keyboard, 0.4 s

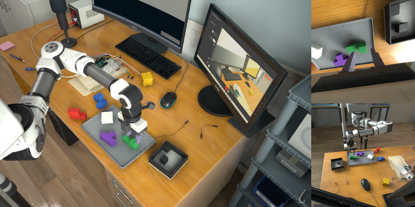R -74 825 600, 0 100 0, 74 0 -67, 45. Base. Camera 1661, 1 73 69, 100 -2 0

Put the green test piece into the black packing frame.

> f11
